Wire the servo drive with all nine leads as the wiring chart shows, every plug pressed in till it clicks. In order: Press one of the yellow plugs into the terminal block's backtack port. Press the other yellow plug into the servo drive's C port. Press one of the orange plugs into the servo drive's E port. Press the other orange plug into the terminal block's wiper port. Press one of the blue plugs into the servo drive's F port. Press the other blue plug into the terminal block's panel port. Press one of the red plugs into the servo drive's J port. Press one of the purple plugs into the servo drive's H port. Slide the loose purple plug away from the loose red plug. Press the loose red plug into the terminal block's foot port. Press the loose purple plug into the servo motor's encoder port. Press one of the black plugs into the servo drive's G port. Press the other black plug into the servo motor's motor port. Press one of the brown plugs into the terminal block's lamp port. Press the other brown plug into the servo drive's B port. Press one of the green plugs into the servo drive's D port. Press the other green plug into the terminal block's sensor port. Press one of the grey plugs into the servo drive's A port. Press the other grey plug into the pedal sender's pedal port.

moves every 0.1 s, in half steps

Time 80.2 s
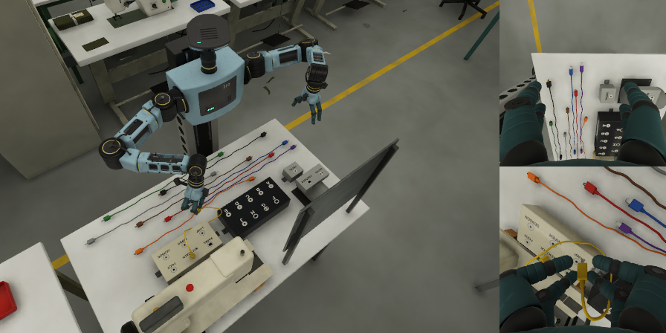C556 R466791392489594467530534589021t519481609i519519609m481513629r481486629e394738419 L583758501501600500560499420112t519566631i519434631m481434631r481566631e587729573

R583500572499520473500
R583502572499520473500
R582502569500520471500e555504477
R581502567500518471500
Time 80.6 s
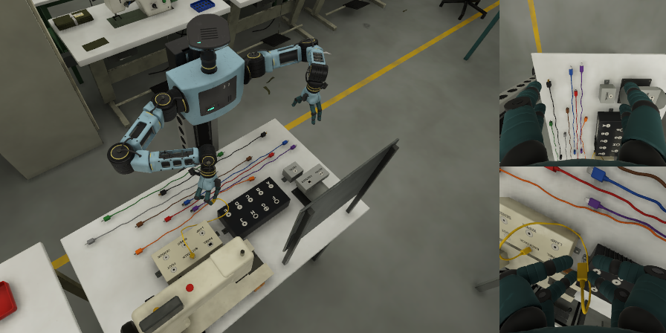C556 R481791403499594467545530584021t519481609i519519609m481513629r481486629e402739415 L584758501501600500560499420112t519566631i519434631m481434631r481566631e587729573

R580502566500518471500
R578502565499518473500
R575502562497520472500
R574502559497520472500
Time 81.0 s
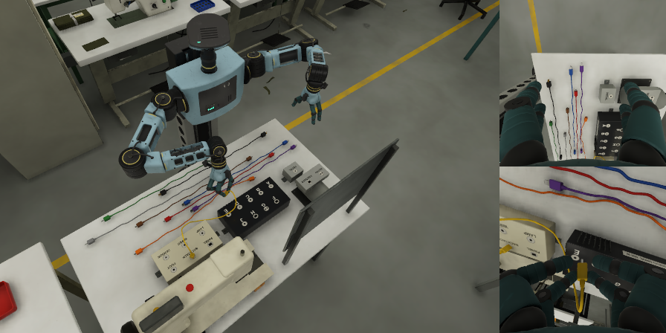C556 R494791413510593465558523578021t519481609i519519609m481513629r481486629e412741411 L584758501501600500560499420112t519566631i519434631m481434631r481566631e587729574

R572502554498520471500
R571502546500518471500e562512491
R572506536499518473500
R580516518499518473500
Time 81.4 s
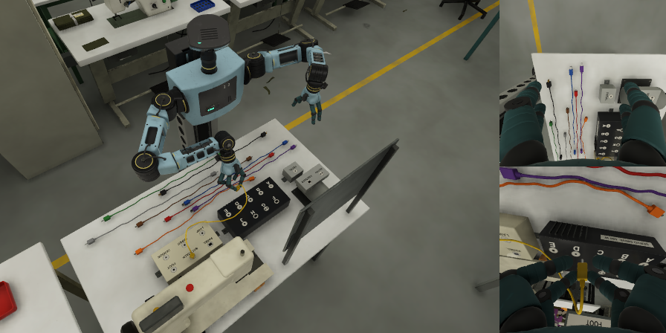C556 R507792420520591463569514571021t519481609i519519609m481513629r481486629e423743409 L584758502501600500560499420112t519566631i519434631m481434631r481566631e587729573

R586528500499518473500
R575540486498516477500
R556546480498512481500
R534548479
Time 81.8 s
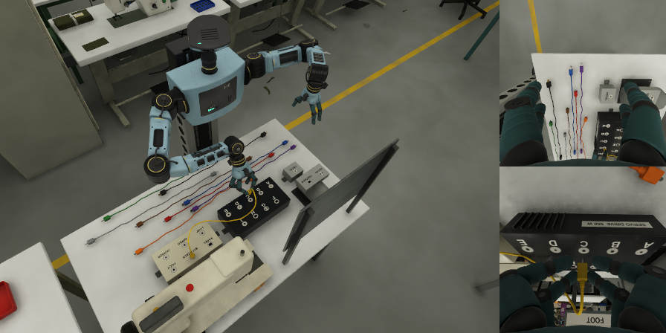C556 R520798418527588460577506564021t519481609i519519609m481513629r481486629e432748410 L584758501501600500560499420112t519566631i519434631m481434631r481566631e587729573

R517542482499502493500
R506530487
hold
hold
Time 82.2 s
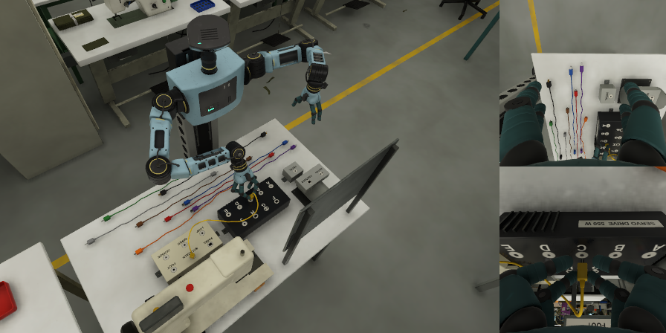C556 R521803416528587460577504564021t519481609i519519609m481513629r481486629e432750410 L584758501501600500560499420112t519566631i519434631m481434631r481566631e587729573

hold
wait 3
R496498500
hold
R496500500
